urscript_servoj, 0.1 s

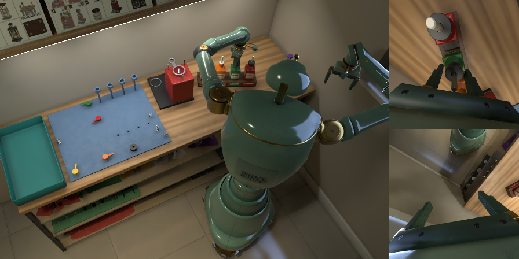R joints 126 57 -94 114 -112 127 -166, 397 -261 1186, 0 0 -100, 0 100 0, 110. L joints 92 37 -93 73 119 -100 150, 575 265 967, 0 0 -100, -99 11 0, 49. Torso joints 352. Base. Camera -905 76 2451, 53 15 -83, 33 -94 4
servoj([2.1924, 0.9921, -1.6476, 1.9961, -1.9572, 2.2192, -2.8959]) # right
rq_move(0) # right
servoj([1.6058, 0.6495, -1.6310, 1.2654, 2.0835, -1.7500, 2.6159]) # left
rq_move(141) # left
set_torso([0.352])
set_base([0.000, 0.000, 0.0000])

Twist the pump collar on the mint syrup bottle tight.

servoj([1.6046, 0.6492, -1.6274, 1.2673, 2.0835, -1.7542, 2.5938]) # left
rq_move(182) # left
set_base([0.000, 0.000, 0.0001])
